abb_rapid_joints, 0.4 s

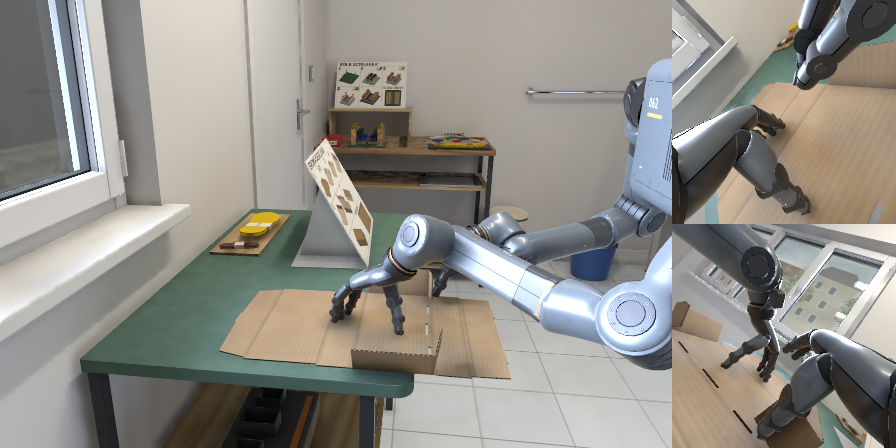R joints -15 28 -31 115 -12 -5 28, 505 -93 74, 61 36 -70, 61 36 71, 96, tips 17 -14 122, 29 106 123, 6 107 124, -18 107 121. L joints 29 20 -47 91 14 -61 32, 596 2 16, 3 -1 -100, -91 41 -3, 96, tips 17 13 121, 29 -106 123, 6 -107 124, -18 -107 121. Torso joints 631. Base. Camera 514 920 489, 15 -94 -29, -99 -16 -1
T_ROB_R: MoveAbsJ [-15.3,28.2,-30.6,114.8,-11.8,-5.2,28.0], vmax, fine, tool0;
T_ROB_R: g_MoveTo 96.0;
T_ROB_R: Set_thumb [17.1,-13.7,121.6];
T_ROB_R: Set_index [29.0,105.6,123.2];
T_ROB_R: Set_middle [5.6,107.0,124.5];
T_ROB_R: Set_ring [-18.0,106.9,121.1];
T_ROB_L: MoveAbsJ [28.6,19.7,-46.8,91.0,14.4,-61.1,32.3], vmax, fine, tool0;
T_ROB_L: g_MoveTo 96.0;
T_ROB_L: Set_thumb [16.8,13.0,121.2];
T_ROB_L: Set_index [29.1,-106.2,123.4];
T_ROB_L: Set_middle [5.6,-107.0,124.2];
T_ROB_L: Set_ring [-18.0,-107.0,121.0];
Set_torso [630.7];
Set_base [0.0,0.0,0.0];

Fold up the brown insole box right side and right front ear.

T_ROB_R: MoveAbsJ [-16.9,7.4,-23.8,109.9,-21.5,-10.4,22.7], vmax, fine, tool0;
T_ROB_R: Set_thumb [17.4,-12.0,122.3];
T_ROB_R: Set_index [29.1,105.9,123.5];
T_ROB_R: Set_ring [-18.0,106.8,121.1];
T_ROB_L: MoveAbsJ [28.2,19.6,-47.1,89.9,14.1,-59.6,32.4], vmax, fine, tool0;
T_ROB_L: g_MoveTo 88.4;
T_ROB_L: Set_thumb [17.5,7.8,122.3];
T_ROB_L: Set_index [29.1,-106.0,123.5];
T_ROB_L: Set_middle [5.6,-101.0,125.4];
